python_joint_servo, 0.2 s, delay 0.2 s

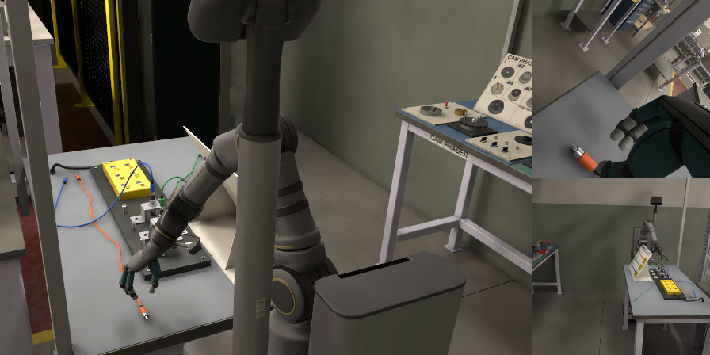R joints -16 18 3 122 56 43 -117, 365 214 942, 0 0 -100, -4 100 0, 24, tips 13 21 104, 18 58 106, 3 57 105. Torso joints 588. Base. Camera -624 437 1702, 80 -41 -43, -44 -90 5
arm.servo_j([-0.283, 0.320, 0.044, 2.126, 0.974, 0.755, -2.038])
arm.gripper.move(0.024)
arm.move_thumb(0.013, 0.021, 0.104)
arm.move_index(0.018, 0.058, 0.106)
arm.move_middle(0.003, 0.057, 0.105)
torso.move(0.588)
base.move(0.000, 0.000, 0.000)

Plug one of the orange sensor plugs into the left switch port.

arm.servo_j([-0.272, 0.365, 0.058, 2.131, 1.015, 0.721, -2.096])
